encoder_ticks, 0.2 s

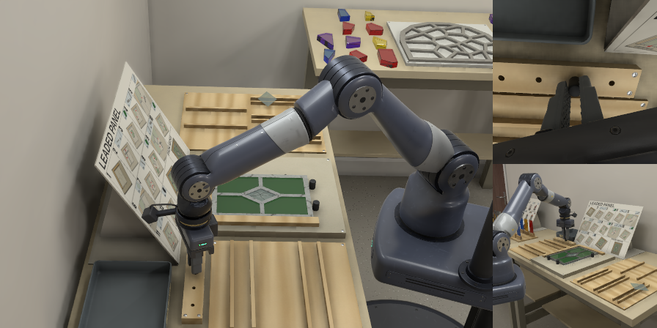R joints -39 54 55 0 71 0, 513 372 24, 0 0 -100, 63 -78 0, 14. Torso joints 455. Base. Camera 162 1225 966, 23 -77 -60, -95 -31 4
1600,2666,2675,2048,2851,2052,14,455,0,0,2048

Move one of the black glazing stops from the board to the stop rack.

1601,2668,2672,2048,2854,2051,28,455,0,0,2048
